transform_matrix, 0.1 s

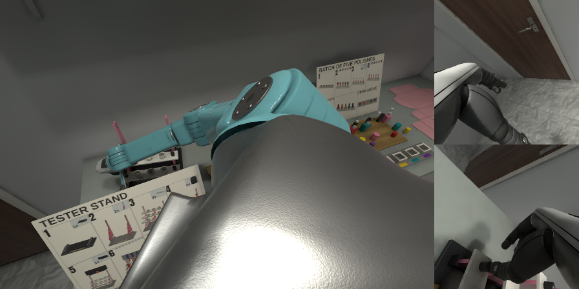R 542 -348 93, 11 -36 -93, 97 25 2, 15, tips 16 26 124, 15 68 125, 6 43 74. L 443 236 552, 0 0 -100, -100 0 0, 96, tips 15 12 123, 21 -106 124, 4 -106 125. Base. Head -71 50. Camera 47 -73 749, 21 -61 -76, -95 -32 0
right matrix: -0.224 0.968 0.112 0.542 0.898 0.250 -0.361 -0.348 -0.378 0.020 -0.926 0.093; gripper: 0.015; thumb: 0.016 0.026 0.124; index: 0.015 0.068 0.125; middle: 0.006 0.043 0.074
left matrix: 0.001 -1.000 0.000 0.443 -1.000 -0.001 -0.001 0.236 0.001 0.000 -1.000 0.552; gripper: 0.096; thumb: 0.015 0.012 0.123; index: 0.021 -0.106 0.124; middle: 0.004 -0.106 0.125
base: 0.000 0.000 0.000
head: -1.240 0.864

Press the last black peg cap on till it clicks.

right matrix: -0.225 0.968 0.113 0.544 0.898 0.250 -0.361 -0.348 -0.377 0.020 -0.926 0.086; thumb: 0.015 0.026 0.124; index: 0.015 0.067 0.125
left matrix: 0.001 -1.000 0.000 0.443 -1.000 -0.001 -0.001 0.235 0.001 0.000 -1.000 0.551
